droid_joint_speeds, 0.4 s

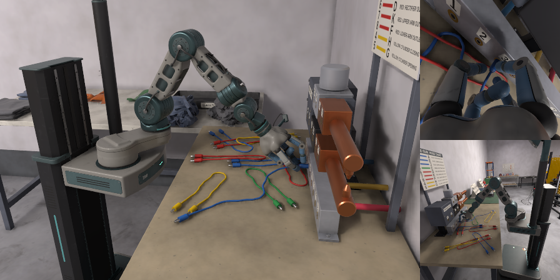R joints -62 62 25 118 -8 -4 80, 653 192 41, 66 14 -74, 21 -98 0, 25, tips 0 -22 158, 29 0 157, 0 22 158, 23 0 98. Torso joints 556. Base. Camera 800 -962 601, -35 86 -38, 93 36 -2

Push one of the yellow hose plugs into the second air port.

[-0.07, 0.09, -0.35, 0.17, 0.04, 0.21, 0.05, 0.84, 0.000, 0.000, 0.000, 0.000, 0.000, 0.000, 0.000, 0.000, 0.000, 0.000, 0.000, 0.000, 0.000, 0.000, 0.000, 0.000]
